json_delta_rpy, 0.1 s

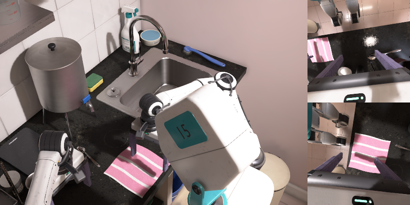R 381 -182 905, -3 11 -99, 100 3 -2, 128. L 441 139 1027, 0 0 -100, 0 100 0, 128. Camera -92 471 1971, 41 -60 -69, -83 -55 -1

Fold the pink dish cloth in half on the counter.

{"right": {"position": {"x": 0.9, "y": 0.6, "z": -0.4}, "rotation": {"roll": -1.5, "pitch": -0.6, "yaw": -0.9}}}
